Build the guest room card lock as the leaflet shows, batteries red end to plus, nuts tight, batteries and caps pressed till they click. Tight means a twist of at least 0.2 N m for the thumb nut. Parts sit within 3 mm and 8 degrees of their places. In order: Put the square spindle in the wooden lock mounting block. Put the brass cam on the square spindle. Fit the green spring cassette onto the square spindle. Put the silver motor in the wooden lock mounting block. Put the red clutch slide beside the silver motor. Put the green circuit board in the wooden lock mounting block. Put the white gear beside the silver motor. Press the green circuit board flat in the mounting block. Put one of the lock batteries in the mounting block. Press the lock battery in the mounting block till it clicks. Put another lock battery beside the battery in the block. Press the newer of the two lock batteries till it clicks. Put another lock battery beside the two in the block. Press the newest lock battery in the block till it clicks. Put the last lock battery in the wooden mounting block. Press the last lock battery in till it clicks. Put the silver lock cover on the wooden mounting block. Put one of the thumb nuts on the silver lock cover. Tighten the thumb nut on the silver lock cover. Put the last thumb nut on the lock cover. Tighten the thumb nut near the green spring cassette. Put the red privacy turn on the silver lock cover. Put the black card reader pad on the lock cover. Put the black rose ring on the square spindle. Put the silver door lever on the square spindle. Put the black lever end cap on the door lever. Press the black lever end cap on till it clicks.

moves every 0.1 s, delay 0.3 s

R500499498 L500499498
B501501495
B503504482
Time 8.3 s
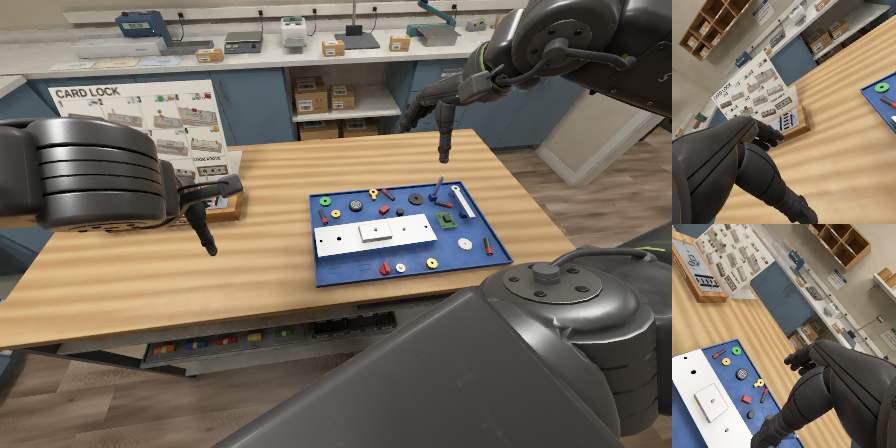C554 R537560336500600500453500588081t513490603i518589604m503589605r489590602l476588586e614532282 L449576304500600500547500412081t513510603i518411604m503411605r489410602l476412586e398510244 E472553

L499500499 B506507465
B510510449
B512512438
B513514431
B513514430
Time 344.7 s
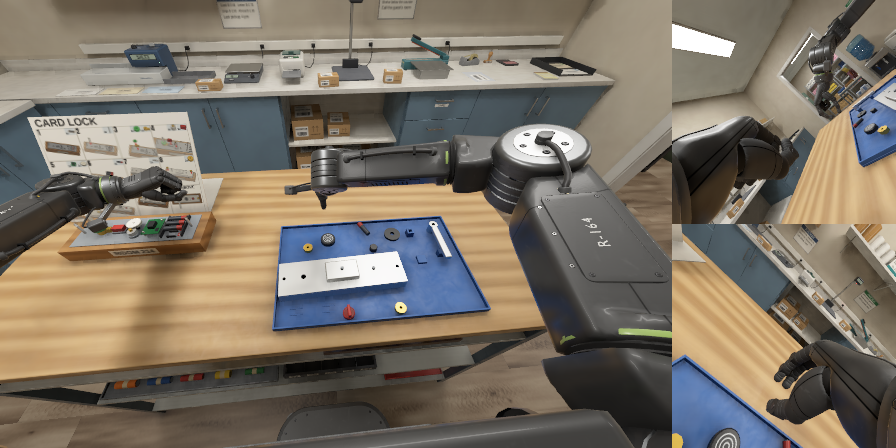C549 R492608364500600507491493599021t513523605i520556605m505556605r491534555l482533550e565549313 L409597358559573534433568470000t529446585i517465554m504466554r492468549l481468546e382563268 E495548

R515503499498475499500
R515504498498476499500
R515504498498476499500e519499494
R515504498498476498500
R515503499498475498500
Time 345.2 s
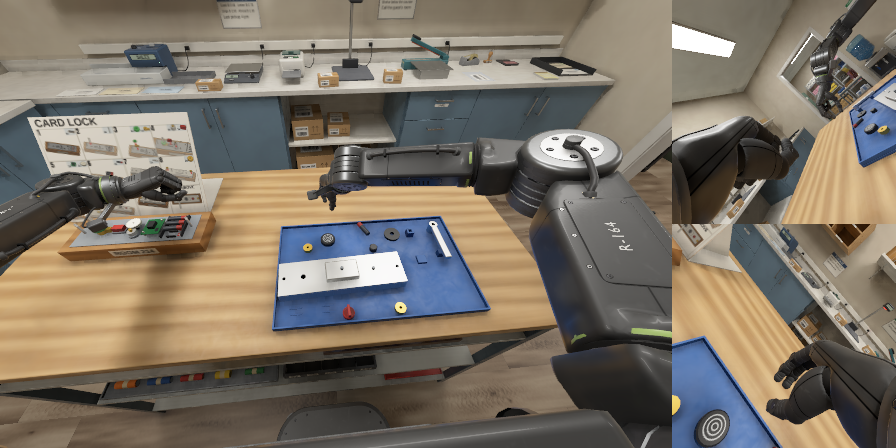C549 R496609363500600504462496592021t513523605i520556605m505556605r491534555l482533550e573549311 L409597358559573534433568470000t529446585i517465554m504466554r492468549l481468546e382563268 E495548

R514503499498475498500
R514503499498475499500
R514503499498476499500
R514504499498476499500
R513504499498476498500
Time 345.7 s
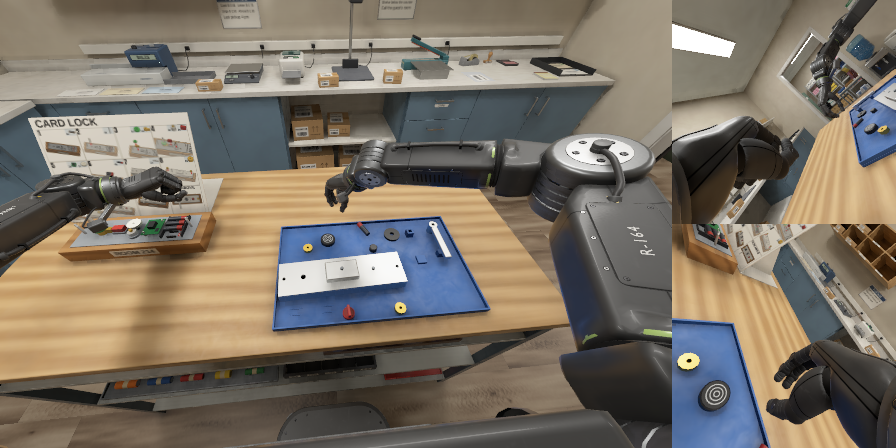C549 R502612363502600502432500574021t513523605i520556605m505556605r491534555l482533550e580550309 L409597358559573534433568470000t529446585i517465554m504466554r492468549l481468546e382564268 E495548

R514504500498475498500
R514504500498475498500
R513504499498475499500
R512504498498475499500e495513502
R512504497499475499500e493511503
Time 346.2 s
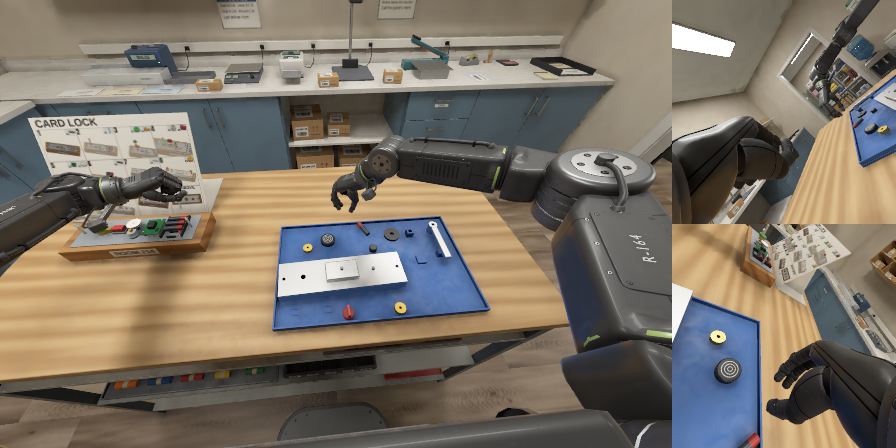C549 R507613363504600500412504547021t513523605i520556605m505556605r491534555l482533550e583554308 L409597358559573534433568470000t529446585i517465554m504466554r492468549l481468546e382564268 E495548

R512504497499475499500
R512506498499475499500
R513509498499475499500
R513510499500475499500
R513510498500475499500
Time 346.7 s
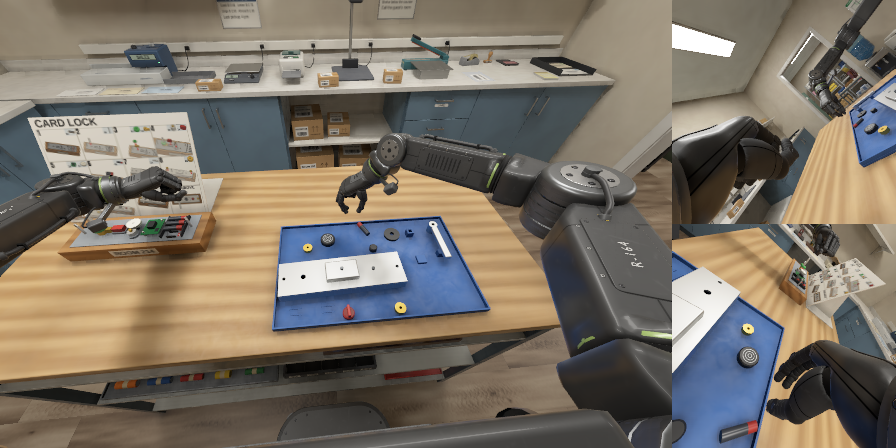C549 R512615363506600499401506514021t513523605i520556605m505556605r491534555l482533550e583559308 L409597358559573534433568470000t529446585i517465554m504466554r492468549l481468546e382564268 E495548

R513510498501475499500
R513510497501475499500
R512510497500475499500e481500506
R512510497500476499500e480495507
R509512499500482499500e481495506
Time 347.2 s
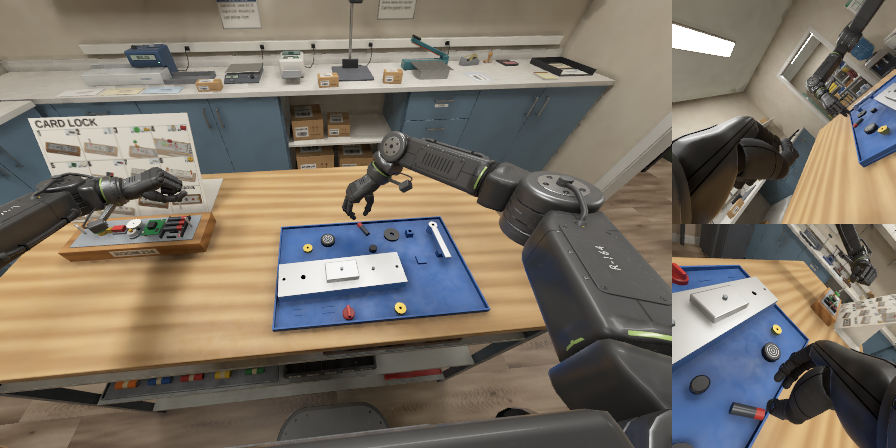C549 R517620363507600502403508478021t513523605i520556605m505556605r491534555l482533550e578564309 L409597358559573534433568470000t529446585i517465554m504466554r492468549l481468546e382564268 E495548

R505514499e485500504
R503513499
R502510499
R502508499
R502507499
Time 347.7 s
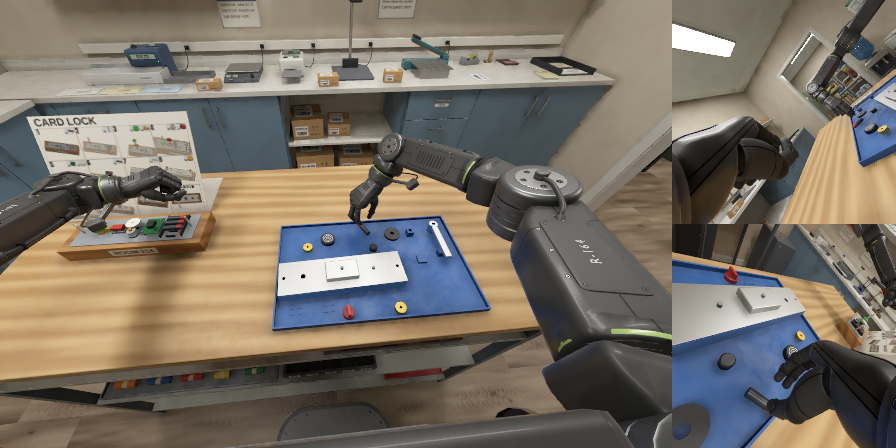C549 R521624362507600504412508454021t513523605i520556605m505556605r491534555l482533550e572562311 L409597358559573534433568470000t529446585i517465554m504466554r492468549l481468546e382563268 E495548

hold
R502502499
hold
hold
hold
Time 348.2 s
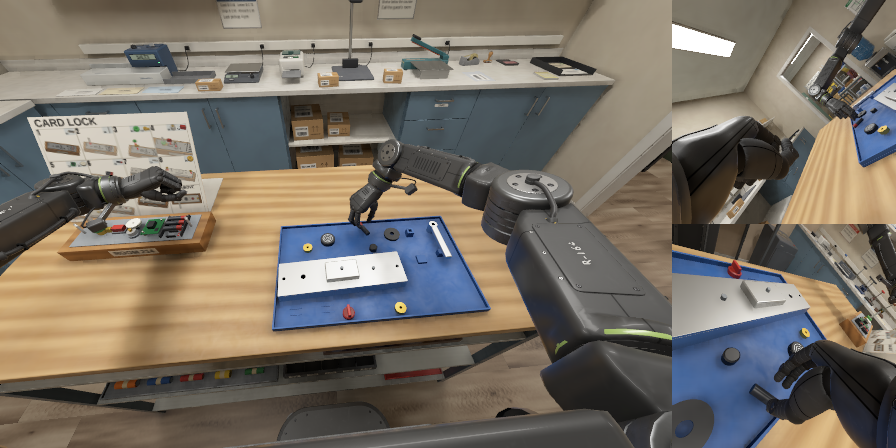C549 R521627363508600504412508454021t513523605i520556605m505556605r491534555l482533550e571564311 L409597358559573534433568470000t529446585i517465554m504466554r492468549l481468546e382563268 E495548

R501502499
R501504499
R500505500
R500506500500500501500
R500506500500499501500
R501506499
R500506499
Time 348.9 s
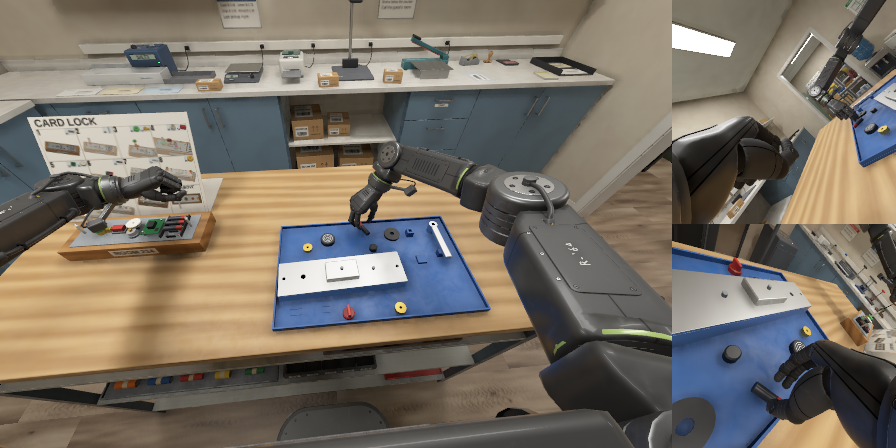C549 R521629363508600503412508454021t513523605i520556605m505556605r491534555l482533550e570565311 L409597358559573534433568470000t529446585i517465554m504466554r492468549l481468546e382563268 E495548

R501506499
R501505499
R501505498
R501505498
R501505498
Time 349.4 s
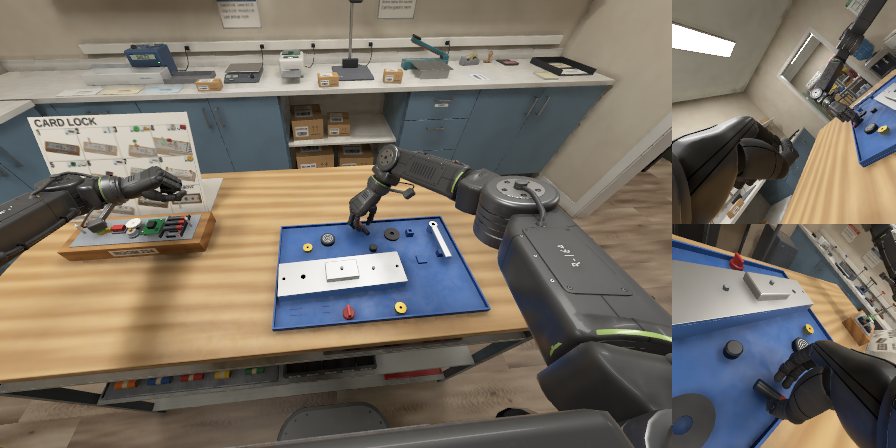C549 R521631363507600503412508453021t513523605i520556605m505556605r491534555l482533550e569567311 L409597358559573534433568470000t529446585i517465554m504466554r492468549l481468546e382563268 E495548

R501504498
R501503498
R501502498
R501502499
hold
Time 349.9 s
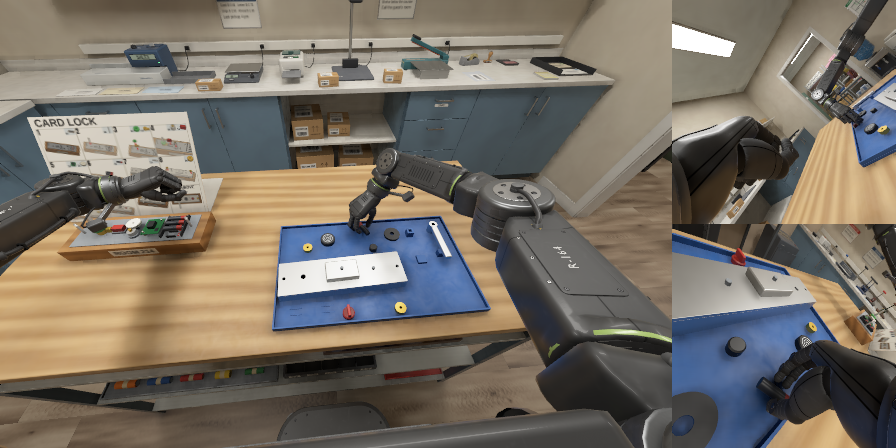C549 R521634363507600503412508453021t513523605i520556605m505556605r491534555l482533550e568569311 L409597358559573534433568470000t529446585i517465554m504466554r492468549l481468546e382563268 E495548

hold
Ri500501500
hold
hold
Rt500507500i500496500m500495500
hold
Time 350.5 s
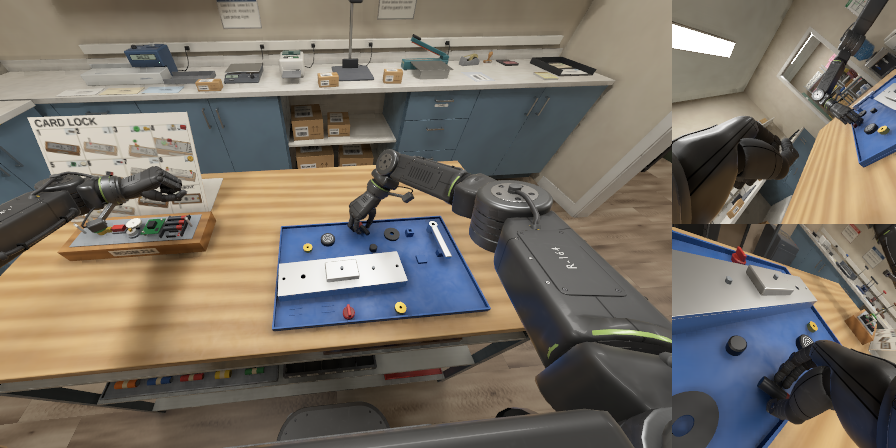C549 R521634363507600503412508453021t513523605i520556605m505556605r491534555l482533550e568569311 L409597358559573534433568470000t529446585i517465554m504466554r492468549l481468546e382563268 E495548

Rt500507500i500495500m500495500
Rt500501500i500494500m500499500
R502500498i500495500
Rt500505498i499499499m500498499
Rt501511497i499498498m500496498r500500499l501500499
Rt501515496i499496498m500494498r500500497l501500498
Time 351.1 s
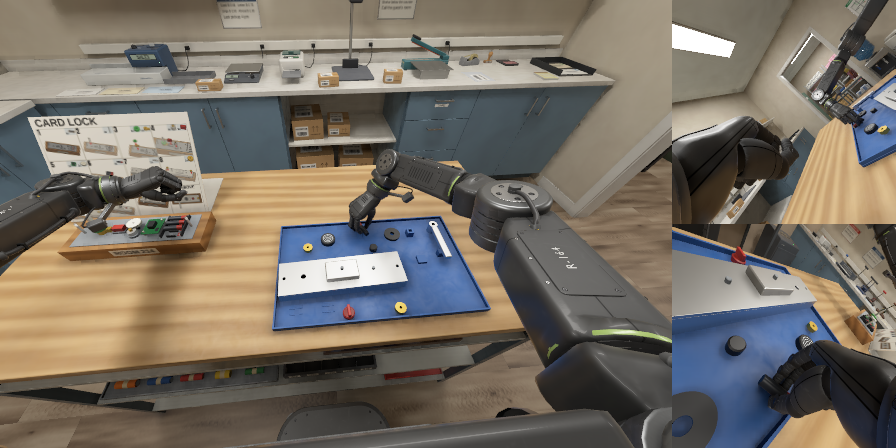C549 R520634363507600503412508453013t513527605i521552606m505552606r491534555l482533550e568569311 L409597358559573534433568470000t529446585i517465554m504466554r492468549l481468546e382563268 E495548

Rt501513496i499494498
Rl501500498
Rm499493497r500500498l501500498
R501499498r500500498
R501498498
R501496498r500500498l500500498
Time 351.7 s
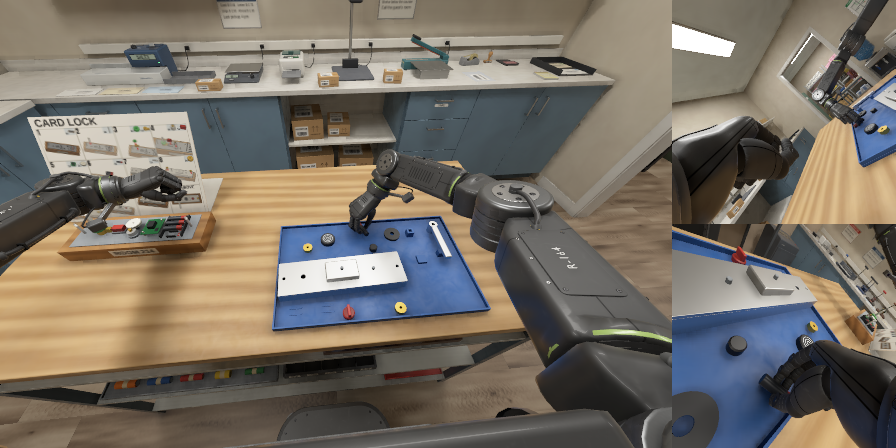C549 R521635363507600503412508453010t513529605i520552605m506552605r491534553l483533548e568569311 L409597358559573534433568470000t529446585i517465554m504466554r492468549l481468546e382563268 E495548

R501495499
R502494499
R502494498r500501498l500501499
R502492498
R502490497
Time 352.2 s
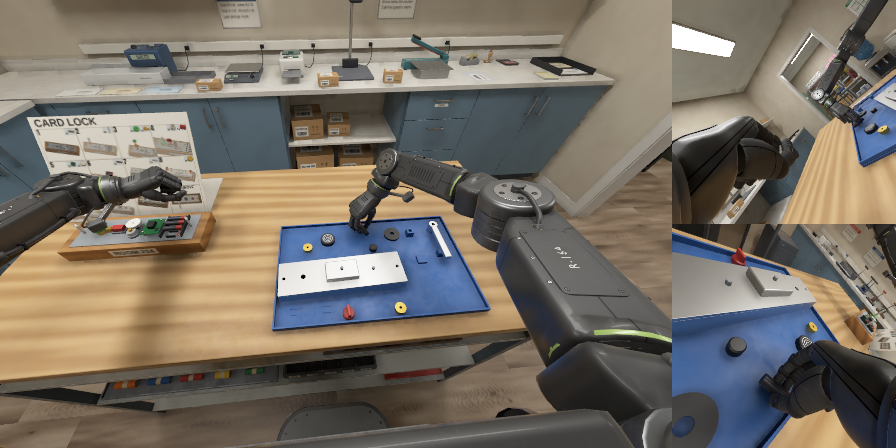C549 R521634363507600503412508453010t513529605i520552605m505552605r492534550l483533545e568569311 L409597358559573534433568470000t529446585i517465554m504466554r492468549l481468546e382563268 E495548

R502489498
R501488498r500501499l500501499
R501488497
R501488497500501501500e502492501
R501487498500507501500
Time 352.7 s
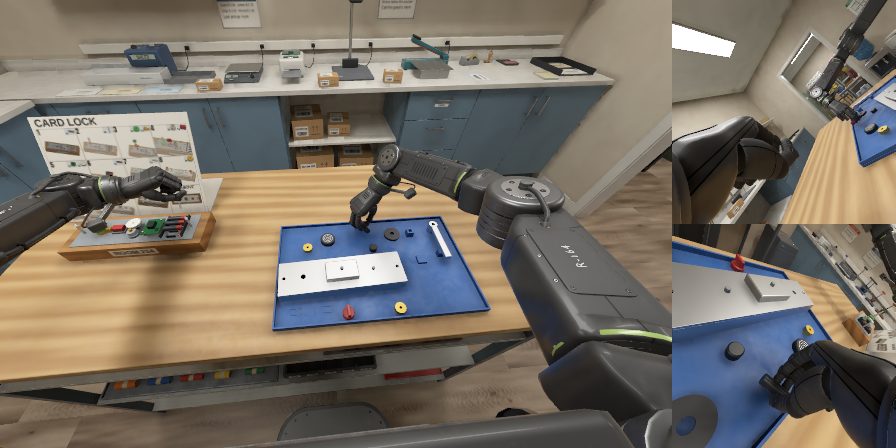C549 R521630363507600504412508453010t513529605i520552605m505552605r492535548l482534544e570567311 L409597358559573534433568470000t529446585i517465554m504466554r492468549l481468546e382563268 E495548

R501486498500514501500
R500485498499519502500
R500484498499521502500
R499483498499522502500
R499483498499522502500
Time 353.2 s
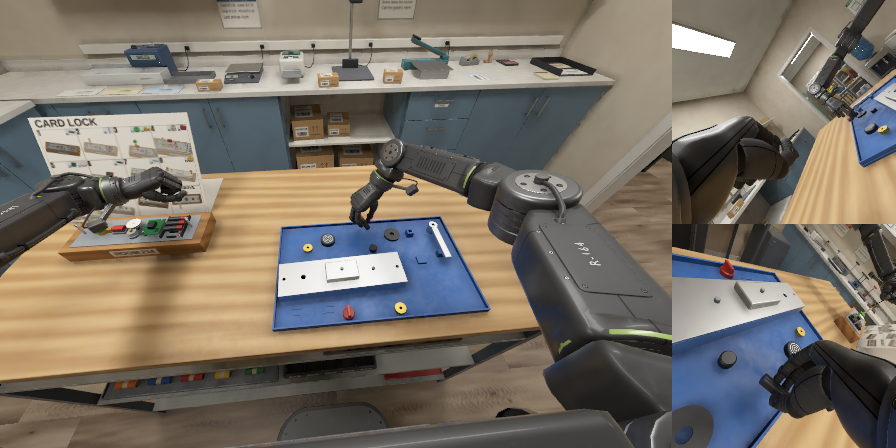C549 R521626362507600503408507461010t513529605i520552605m505552605r492535548l482535543e573564310 L409597358559573534433568470000t529446585i517465554m504466554r492468549l481468546e382564268 E495548

R500484498500522502500e519488493
R500485498500522503500e518486493
R500488498501522503500e517487493
R499490498502523503500
R499492498502523503500
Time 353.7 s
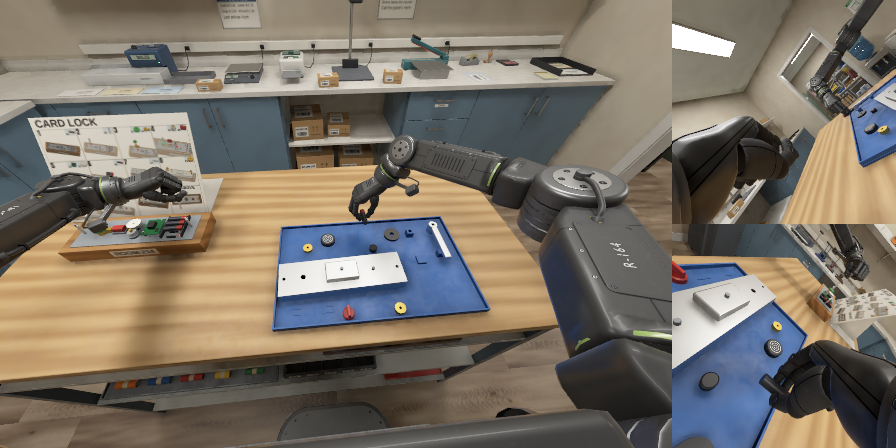C549 R520620362505600500401505491010t513529605i520552605m505552605r492535548l482535543e582560308 L409597358559573534433568470000t529446585i517465554m504466554r492468549l481468546e382564268 E495548

R499493498503523503500
R498493498503523504500
R499493499503523504500
R498494498503523504500e506480495
R499494498503523504500
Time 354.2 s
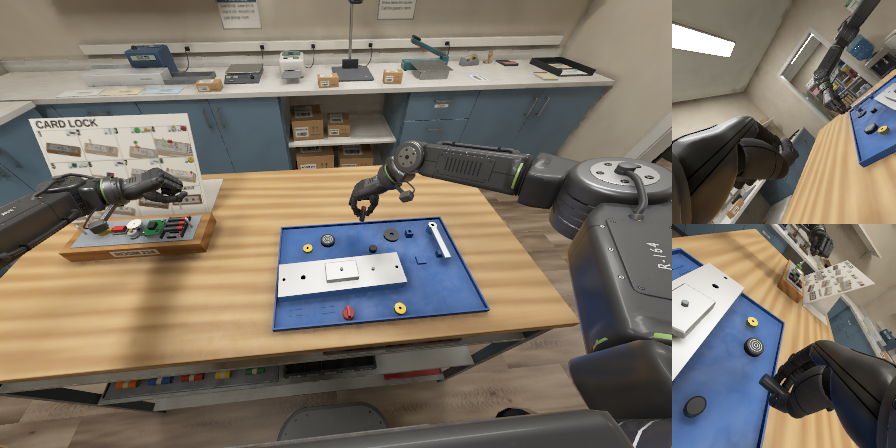C549 R519617362502600502403501523010t513529605i520552605m505552605r492535548l482535543e589555304 L409598358559573534433568470000t529446585i517465554m504466554r492468549l481468546e382564268 E495548

R498494498503524503500
R498494497503524503500e498478498
R498494497502523503500t500511497r500501499e499486499
R499495497503523504500
R499495498503523504500
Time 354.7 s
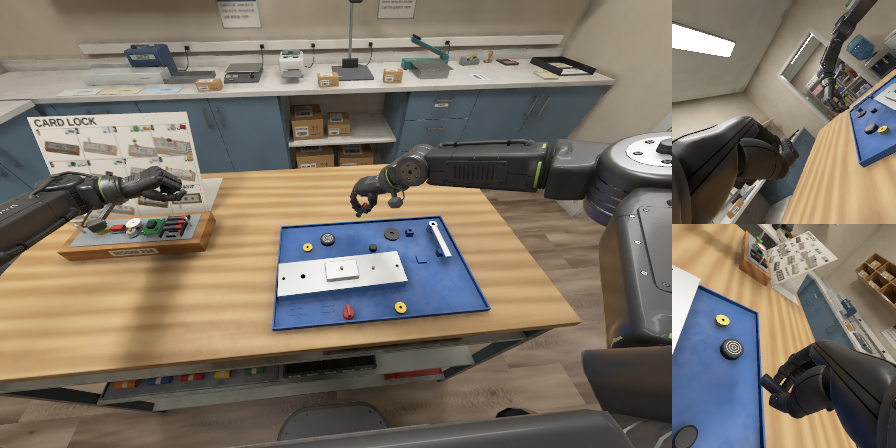C549 R518613362498600507416495553010t513529605i520552605m505552605r492535548l482535543e592546302 L409597358559573534433568470000t529446585i517465554m504466554r492468549l481468546e382563268 E495548

R499496498503524504500
R498495499503524504500
R498494499503524503500
R498494498504524503500
R498494498504524503500e493507505
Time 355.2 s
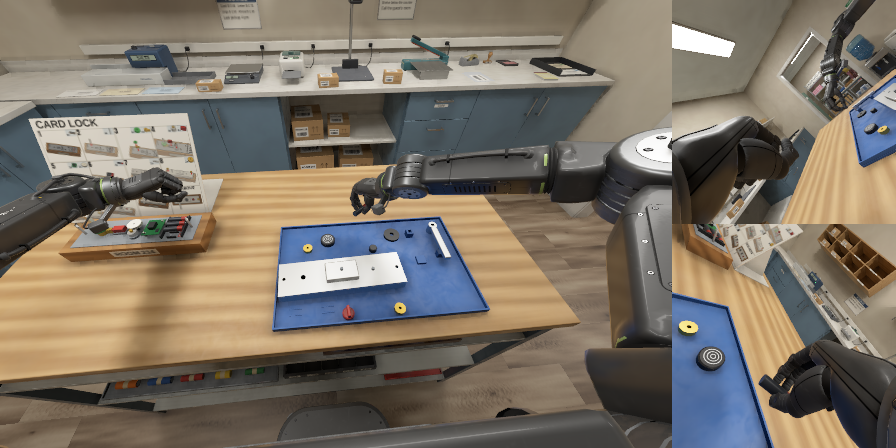C549 R517613362497599511437489577010t512529605i520552605m505552605r492536547l482535543e593544301 L409598358559573534433568470000t529446585i517465554m504466554r492468549l481468546e382564268 E495548

R499494498504524504500e490505506
R499494498503523504500
R498495498503521503500
R499495498502518502500
R499496498502514502500
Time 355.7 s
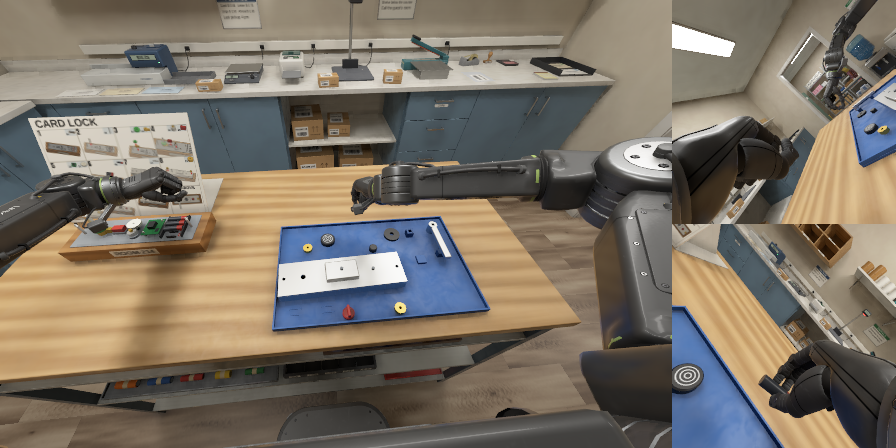C549 R516610362497599517467483593010t512529605i520551605m505552605r492536547l482535543e592547302 L409597358559573534433568470000t529446585i517465554m504466554r492468549l481468546e382563268 E495548

R499497499501511501500
R500498499501507501500
R500499500501505500500
hold
hold
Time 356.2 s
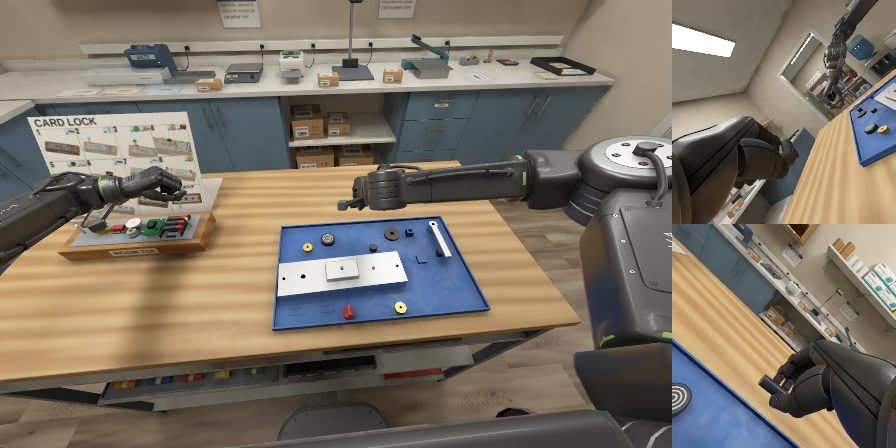C549 R516608361498598520489480597010t512529605i520551605m505552605r492536547l482535543e589548305 L409597358559573534433568470000t529446585i517465554m504466554r492468549l481468546e382563268 E495548

hold
hold
B500502500
B500507500
B500514500
B500522500
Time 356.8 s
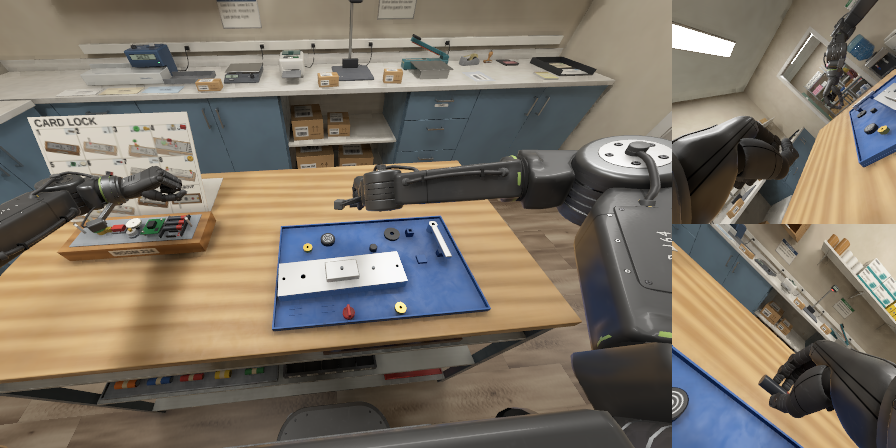C549 R515608362498598521492479597010t512529605i520551605m505552605r492536547l482535543e588548305 L409597358559573534433568470000t529446585i517465554m504466554r492468549l481468546e382563268 E495548

B500530499
B500537499
B500544499
B500550500
B500555500
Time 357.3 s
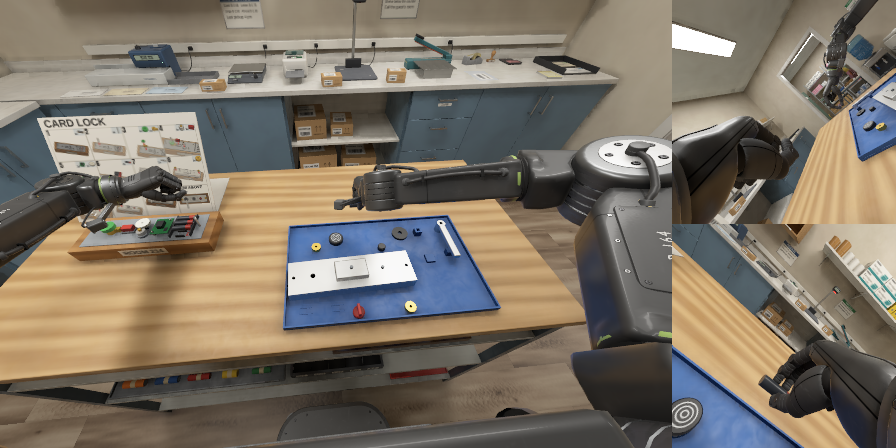C549 R515608362498598521492479597010t512529605i520551605m505552605r492536547l482535543e586548305 L409596358559573534433568470000t529446585i517465554m504466554r492468549l481468546e381563268 E495548

B500559500
B500562499
B501565499
B501567499
B500569499
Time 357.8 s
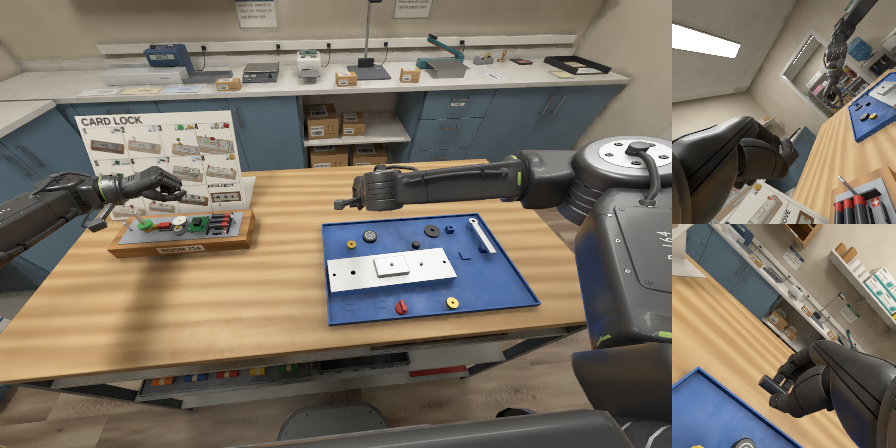C549 R515608362498598521492479597010t512529605i520551605m505552605r492536547l482535543e587548305 L409597358559573534433568470000t529446585i517465554m504466554r492468549l481468546e381563268 E495548

B500568499
Rt501512496i499495499m500494498 B500567499
B500565500
B500562499
B500558499
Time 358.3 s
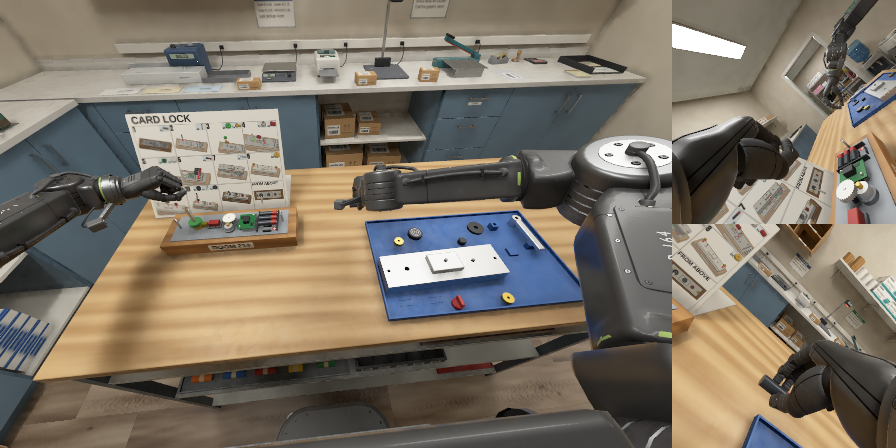C549 R516608362499598521492479598010t512529605i520551605m505552605r492536547l482535543e588548305 L409597358559573534433568470000t529446585i517465554m504466554r492468549l481468546e382563268 E495548

B500553499
B500548500
B500542500
B500536500
B500528499
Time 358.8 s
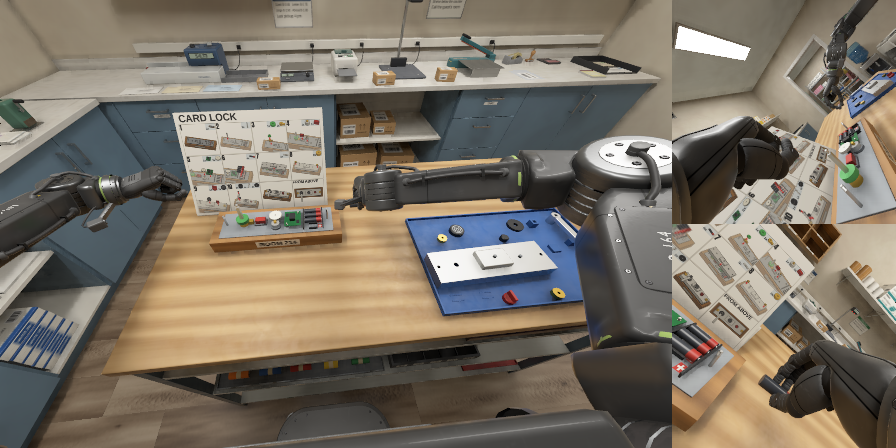C549 R516608362499598521492479597010t512529605i520552605m505552605r492536547l482535543e588548305 L409597358559573534433568470000t529446585i517465554m504466554r492468549l481468546e383563268 E495548

B500520499
B500512500
hold
hold
R500500499
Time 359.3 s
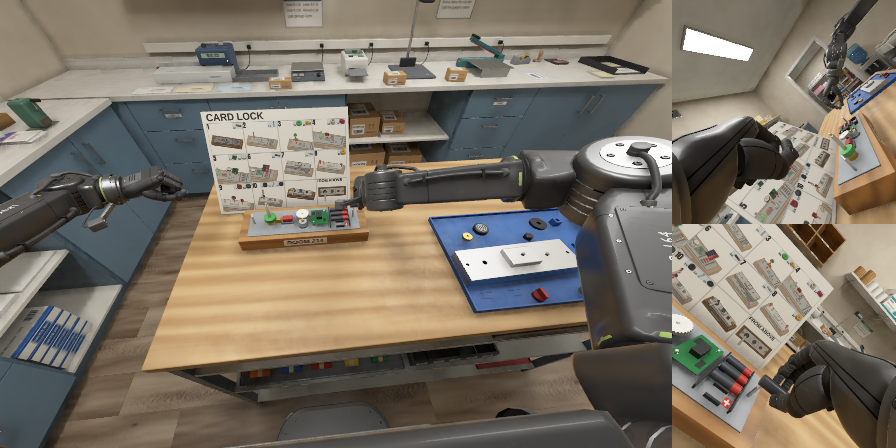C549 R516608362499598521492479597010t512529605i520552605m505552605r492536547l482535543e589548305 L410597358560573534433568470000t529446585i517465554m504466554r492468549l481468546e383563268 E495548

R493500498502500501500
R484501496504499501500
R478502494505499501500
R476504493506499501500
R478509494
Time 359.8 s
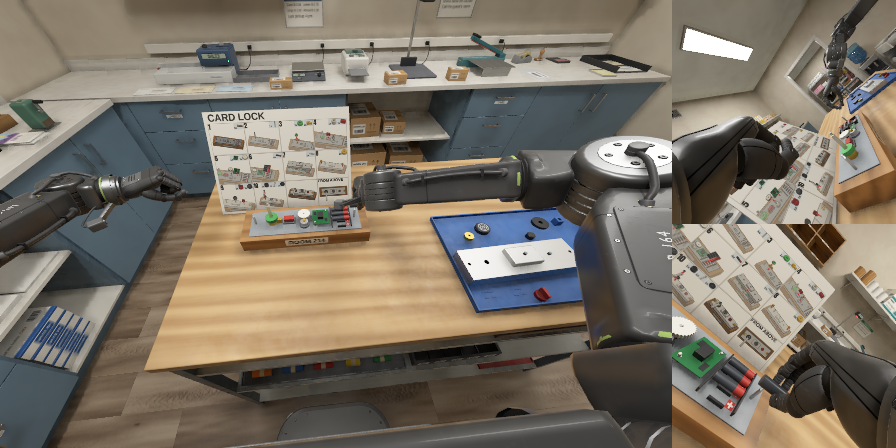C549 R515608362498598521492479597010t512529605i520552605m505552605r492536547l482535543e587549306 L409597358559573534433568470000t529446585i517465554m504466554r492468549l481468546e381563268 E495548

R481516495
R488520497e486511506
R494520498
R499515499
R502511499
